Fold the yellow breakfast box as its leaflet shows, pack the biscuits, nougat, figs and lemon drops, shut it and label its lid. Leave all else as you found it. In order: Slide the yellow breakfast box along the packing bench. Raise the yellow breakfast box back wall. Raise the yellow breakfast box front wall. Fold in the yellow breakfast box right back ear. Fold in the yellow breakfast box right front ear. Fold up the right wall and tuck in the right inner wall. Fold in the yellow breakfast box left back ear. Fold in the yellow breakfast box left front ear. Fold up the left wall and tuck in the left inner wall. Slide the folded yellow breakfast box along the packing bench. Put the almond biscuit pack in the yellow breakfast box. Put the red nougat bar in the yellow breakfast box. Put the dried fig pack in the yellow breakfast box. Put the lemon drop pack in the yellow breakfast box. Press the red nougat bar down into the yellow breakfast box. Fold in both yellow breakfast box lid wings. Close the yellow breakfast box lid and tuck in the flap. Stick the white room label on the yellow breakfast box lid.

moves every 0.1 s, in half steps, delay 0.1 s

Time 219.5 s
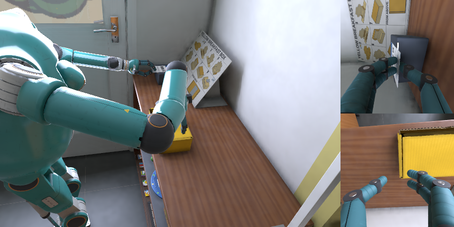C537 R525650436517598504477500597039t500471645i512527646m488527646e501594360 L491670581595521524480598495000t500509646i512493647m488493647e367637543

L482496495i500512495
L465492493
L451490491
L454484490i500513494
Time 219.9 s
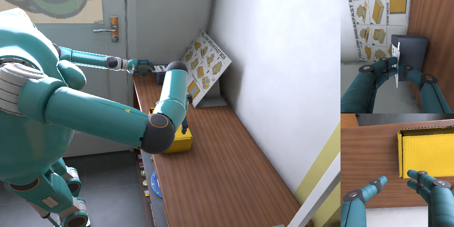C537 R525650436517598504477500597039t500471645i512527646m488527646e501594360 L488669580595521524480598495000t500506644i512493647m488494646e363637543

L456482489
L454476490t500494498i500509496m500507497
L450470488
L451464482
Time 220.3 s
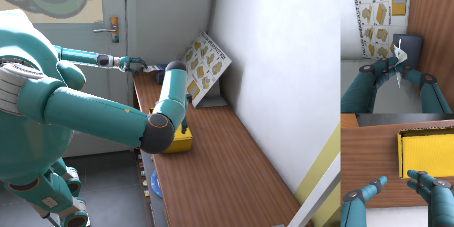C537 R525650436517598504477500597039t500471645i512527646m488527646e501594360 L477665578595521524479598494000t500505644i512494646m488495646e352635543

L462462465t500493497
L479462449
L500468435e482502491
L516472425
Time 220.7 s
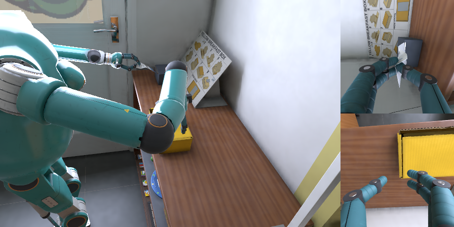C537 R525650436517598504477500597039t500471645i512527646m488527646e501594360 L468657570595521524480598494000t500506644i512494646m488495646e341632542

L524474422
L527474424
L527474424
L525476421
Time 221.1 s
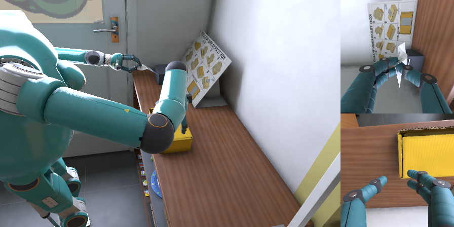C537 R525650436517598504477500597039t500471645i512527646m488527646e501594360 L473650554595521524480598495000t500506644i512494646m488495646e343636540

L522476417
L519478424
L512484454
hold
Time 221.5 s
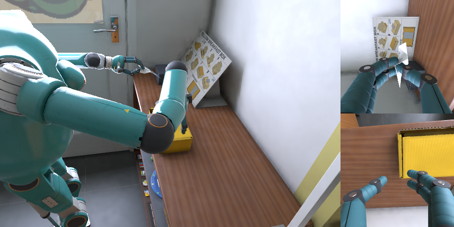C537 R525650436517598504477500597039t500471645i512527646m488527646e501594360 L477645536595521524480598495000t500506644i512494646m488495646e349643535

L500500500
hold
R502500501 L504502493
R508502502499500502500 L522506457502500501500e531522484
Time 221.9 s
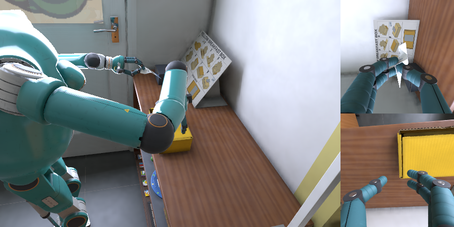C537 R525650436517598504477500597039t500471645i512527646m488527646e501594360 L478644534595521524480598495000t500506644i512494646m488495646e350643535

R513502505500500504500 L541508420506500501500e558542462
R517502506499500506500 L546508405506500501500e566548446
R519500507 L543508403506502501500
R518504505498500504500 L544508401505502503500
